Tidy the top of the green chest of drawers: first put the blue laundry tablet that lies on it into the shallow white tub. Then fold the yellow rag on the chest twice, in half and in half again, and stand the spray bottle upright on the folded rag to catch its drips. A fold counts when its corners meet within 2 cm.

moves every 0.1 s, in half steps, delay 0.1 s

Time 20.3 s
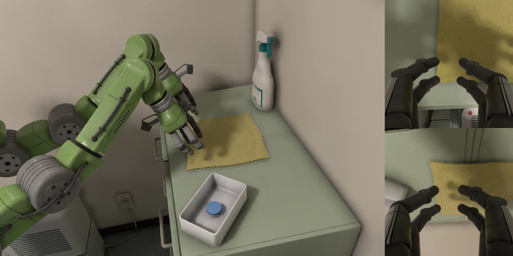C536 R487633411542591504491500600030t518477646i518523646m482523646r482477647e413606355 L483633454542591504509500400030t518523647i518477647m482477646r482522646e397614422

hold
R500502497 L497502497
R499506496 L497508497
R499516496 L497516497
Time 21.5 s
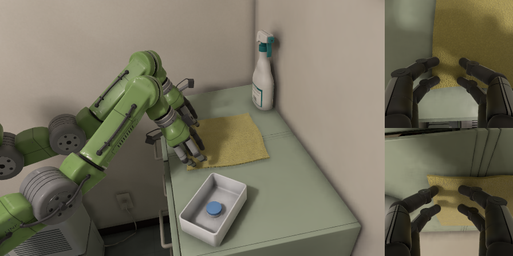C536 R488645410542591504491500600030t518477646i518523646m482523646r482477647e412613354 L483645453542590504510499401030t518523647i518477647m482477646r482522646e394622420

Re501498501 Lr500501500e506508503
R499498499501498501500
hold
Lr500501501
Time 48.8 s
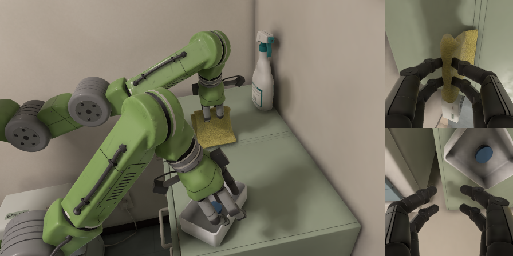C536 R505619344542591505489500599037t518474647i518526647m482526646r482474647e420608320 L501622434497593538509538408003t518509645i518489646m482491646r482510646e428587405

L473458547496498501500
L476464538497498500500
L480472531497500500500
L484478521
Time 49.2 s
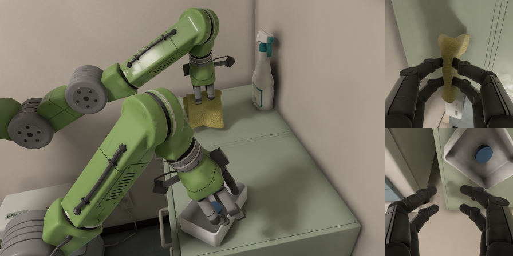C536 R505619344542591505489500599037t518474647i518526647m482526646r482474647e420608320 L496614444497594535509535407003t518509645i518489646m482491646r482510646e426582411

L489484511
L493492504
hold
hold
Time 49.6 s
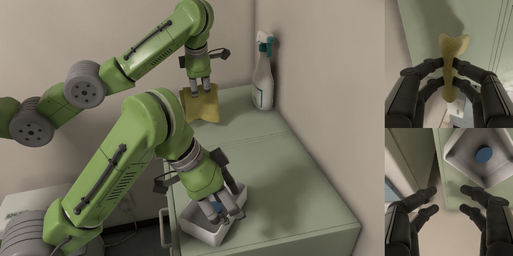C536 R505619344542591505489500599037t518474647i518526647m482526646r482474647e420608320 L494611448497594534509534406003t518509645i518489646m482491646r482510646e425580413

hold
hold
hold
L496498499
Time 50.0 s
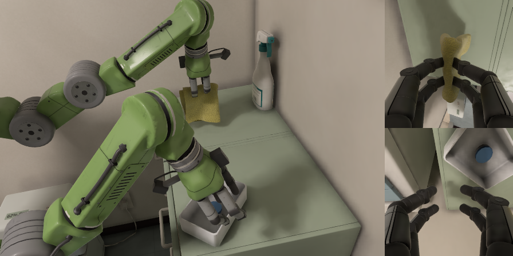C536 R505619344542591505489500599037t518474647i518526647m482526646r482474647e420608320 L494611448497594534509534407003t518509645i518489646m482491646r482510646e425580413

hold
hold
hold
hold
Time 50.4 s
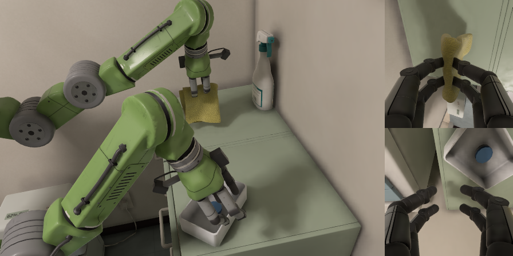C536 R505619344542591505489500599037t518474647i518526647m482526646r482474647e420608320 L494611448497594534509534407003t518509645i518489646m482491646r482510646e425580413

hold
hold
hold
hold
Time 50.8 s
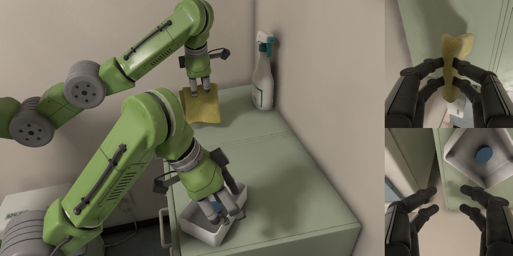C536 R505619344542591505489500599037t518474647i518526647m482526646r482474647e420608320 L494611448497594534509534407003t518509645i518489646m482491646r482510646e425580413

hold
hold
hold
hold
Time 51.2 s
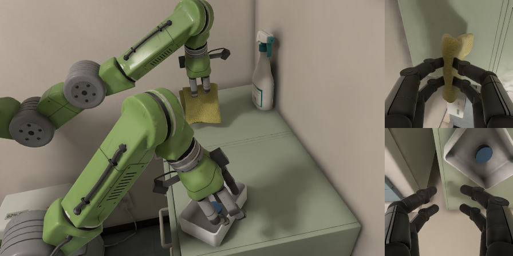C536 R505619344542591505489500599037t518474647i518526647m482526646r482474647e420608320 L494611448497594534509534407003t518509645i518489646m482491646r482510646e425580413

hold
hold
hold
hold
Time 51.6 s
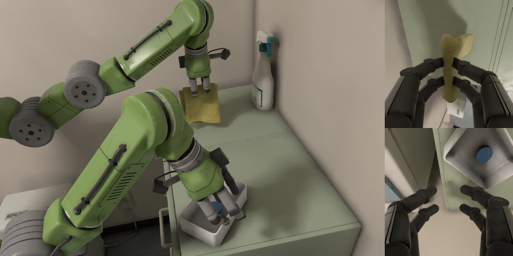C536 R505619344542591505489500599037t518474647i518526647m482526646r482474647e420608320 L494611448497594534509534407003t518509645i518489646m482491646r482510646e425580413

L496498499503500500500
L496500499507500501500
L496502499516500502500
L496504499524500502500
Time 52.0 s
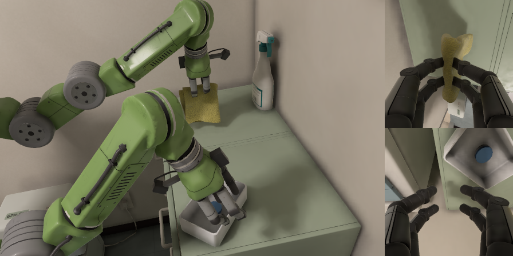C536 R505619344542591505489500599037t518474647i518526647m482526646r482474647e420608320 L494611448497593536509536407003t518509645i518489646m482491646r482510646e425581412

L497504500531500503500e506530472
L499504499535498504500
L499504501538498504500
L497506500537500503500m500540472
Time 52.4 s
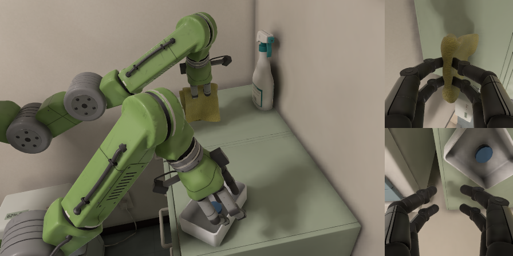C536 R505619344542591505489500599037t518474647i518526647m482526646r482474647e420608320 L494612449495584554508554416003t518508645i518489646m482490646r482510646e425587407

L497506500534500503500
L497504500528500503500
L497502500523500503500i500540473
L496502501516500502500t500474484
